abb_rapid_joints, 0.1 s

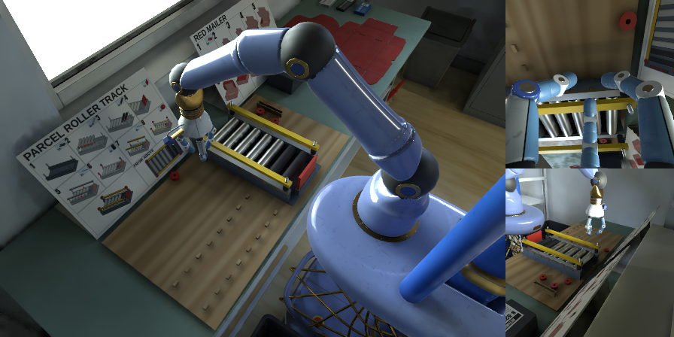R joints -17 41 -9 86 6 55 42, 577 95 136, -1 -1 -100, 81 -59 0, 35, tips 0 -27 146, 21 13 146, -21 13 146. Torso joints 520. Base. Camera 78 549 900, 35 -50 -79, -82 -57 0
MoveAbsJ [-16.8,41.1,-9.1,85.7,6.5,54.6,42.2], vmax, fine, tool0;
g_MoveTo 34.9;
Set_thumb [0.0,-26.7,146.4];
Set_index [21.4,12.6,146.0];
Set_middle [-21.4,12.5,146.1];
Set_torso [519.6];
Set_base [0.0,0.0,0.0];

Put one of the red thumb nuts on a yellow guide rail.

MoveAbsJ [-15.0,49.8,-3.3,72.4,2.7,58.4,25.5], vmax, fine, tool0;
g_MoveTo 39.4;
Set_thumb [0.0,-27.5,147.1];
Set_index [24.0,14.0,146.9];
Set_middle [-24.1,14.0,147.0];
